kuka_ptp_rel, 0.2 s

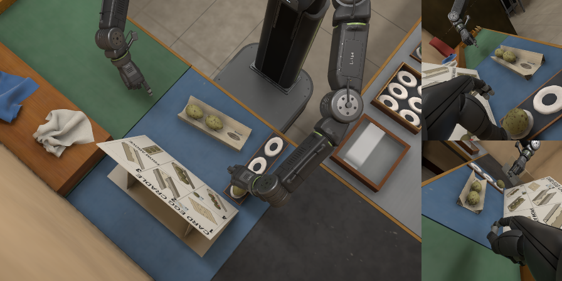R joints 68 47 -88 76 112 -51 -62, 552 -201 93, 0 0 -100, 24 97 0, 0, tips 27 66 79, 24 92 102, 5 34 54, -8 32 49, -18 31 46. L joints 66 38 -70 45 111 -79 -92, 589 281 120, 0 -1 -100, 0 100 -1, 64, tips 13 -1 105, 20 -77 105, 5 -77 105, -9 -34 56, -18 -32 50. Torso joints 789. Base. Camera 890 391 1419, -24 -20 -95, -64 77 1

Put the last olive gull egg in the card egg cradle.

R: PTP_REL {A1 1.50, A2 0.89, A3 0.05, A4 1.65, A5 -0.23, A6 -0.96, A7 1.61}
L: PTP_REL {A1 -0.04, A2 0.24, A3 0.10, A4 0.57, A5 -0.09, A6 0.04, A7 0.35}
L: GRIP(63.7)
SET_torso({t1 -14.3})
